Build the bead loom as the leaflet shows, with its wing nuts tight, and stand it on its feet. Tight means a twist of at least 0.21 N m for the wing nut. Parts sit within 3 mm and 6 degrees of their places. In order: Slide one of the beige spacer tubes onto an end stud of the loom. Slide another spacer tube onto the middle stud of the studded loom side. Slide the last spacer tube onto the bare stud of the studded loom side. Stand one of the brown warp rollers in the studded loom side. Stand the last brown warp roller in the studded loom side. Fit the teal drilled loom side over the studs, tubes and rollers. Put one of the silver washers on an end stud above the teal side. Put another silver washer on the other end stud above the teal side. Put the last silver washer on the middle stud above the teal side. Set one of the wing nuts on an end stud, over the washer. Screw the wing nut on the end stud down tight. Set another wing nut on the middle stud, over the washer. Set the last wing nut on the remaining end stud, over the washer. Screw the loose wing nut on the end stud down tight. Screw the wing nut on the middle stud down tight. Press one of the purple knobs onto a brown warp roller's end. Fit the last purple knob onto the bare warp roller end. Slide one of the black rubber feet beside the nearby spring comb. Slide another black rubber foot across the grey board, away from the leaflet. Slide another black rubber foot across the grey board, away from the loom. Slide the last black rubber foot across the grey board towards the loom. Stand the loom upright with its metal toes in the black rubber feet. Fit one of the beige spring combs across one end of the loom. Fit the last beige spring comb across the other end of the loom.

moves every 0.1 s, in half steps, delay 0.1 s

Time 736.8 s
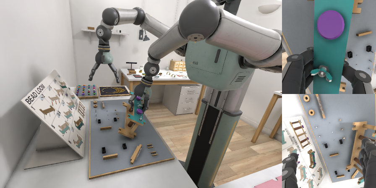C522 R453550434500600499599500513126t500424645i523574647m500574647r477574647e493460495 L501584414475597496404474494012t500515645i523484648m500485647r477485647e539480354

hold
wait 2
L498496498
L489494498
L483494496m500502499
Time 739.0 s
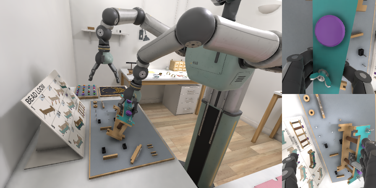C522 R453550434500600499599500513126t500424645i523574647m500574647r477574647e493460495 L488589411474597497404474494013t500516645i523485646m500485647r477485647e538484355

Lt500498500i500501500
L504496499500500502500t500497499i500502500m500502499r500502499
L510498498500500508500
L516498499500500516500e502492491
L520498500499500523500t500499500m500501500
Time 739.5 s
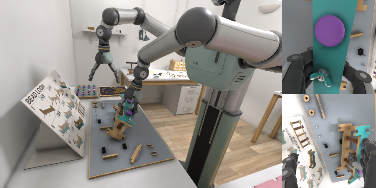C522 R453550435500600499599500513126t500424645i523574647m500574647r477574647e493460495 L488589411472596497404472494012t500515644i523485647m500486646r477485647e538484354

L521500502499500525500
L523502501499500525500i500501499
L520502500500500527500t500499500
L520504500498500527500r500501500
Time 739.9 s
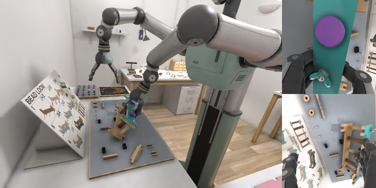C522 R453550434500600499599500513126t500424645i523574647m500574647r477574647e493460495 L492589411454589496412454494013t500515645i523485647m500485647r477485647e538484353

L523506501498500527500t500499500i500501500
L521506502499500525500
L518504500498500521500
L516504500498500519500
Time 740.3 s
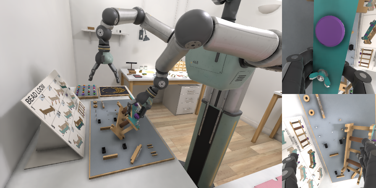C522 R453550435500600499599500513126t500424645i523574647m500574647r477574647e493460495 L495590412438578495422438495013t500515645i523485647m500485647r477484647e537486358

L515504501498500517500e495526515
L511502502
L506498501501500504500
hold
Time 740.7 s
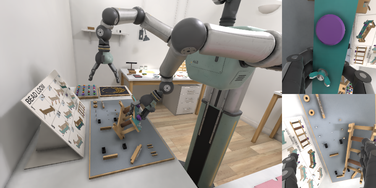C522 R453549434500600499599500513126t500424645i523574647m500574647r477574647e493459495 L497591412431572494428431495013t500515645i523485647m500485647r477484647e536490360

hold
Lt500500499
Lm500501500
hold
